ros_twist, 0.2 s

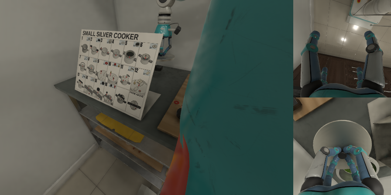R 333 -603 160, -1 0 -100, 94 35 0, 16, tips 0 -12 122, 13 0 123, 0 17 123, -16 0 123. L 300 298 161, 0 0 -100, -50 -87 0, 126, tips 0 73 123, 73 0 123, 0 -73 123, -73 0 123. Base. Head -60 38. Camera 120 -75 296, 39 -68 -62, -87 -50 0

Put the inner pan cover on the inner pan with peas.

right_twist: {linear: {x: 0.000, y: 0.000, z: 0.000}, angular: {x: 0.00, y: 0.00, z: 0.00}}
right_gripper: {position: 0.001}
right_thumb: {thumb_x: 0.000, thumb_y: 0.000, thumb_z: 0.000}
right_index: {index_x: 0.000, index_y: 0.000, index_z: 0.000}
right_middle: {middle_x: 0.000, middle_y: 0.000, middle_z: 0.000}
right_ring: {ring_x: 0.000, ring_y: 0.000, ring_z: 0.000}
left_twist: {linear: {x: 0.000, y: 0.000, z: 0.000}, angular: {x: 0.00, y: 0.00, z: 0.00}}
left_gripper: {position: 0.126}
left_thumb: {thumb_x: 0.000, thumb_y: 0.000, thumb_z: 0.000}
left_index: {index_x: 0.000, index_y: 0.000, index_z: 0.000}
left_middle: {middle_x: 0.000, middle_y: 0.000, middle_z: 0.000}
left_ring: {ring_x: 0.000, ring_y: 0.000, ring_z: 0.000}
cmd_vel: {linear: {x: 0.234, y: 0.000}, angular: {z: 0.00}}
head: {pan: 0.00, tilt: 0.00}
